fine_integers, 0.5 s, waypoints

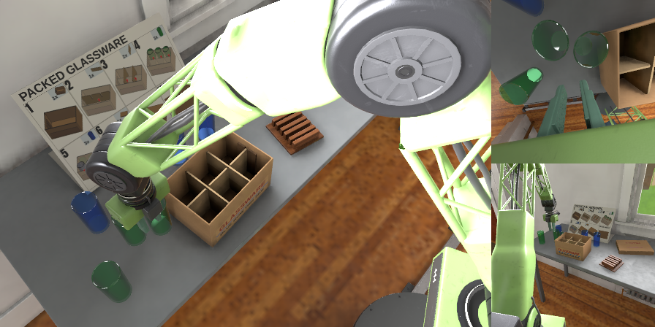R 805 120 142, -1 0 -100, -29 -96 0, 24. Base. Camera 491 384 907, 20 -52 -83, -93 -38 1
80520,11967,14228,31040,-4670,-99,2394,0,0,0

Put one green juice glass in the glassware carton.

84242,9120,13985,31032,-4678,-32,2394,2,-6,1
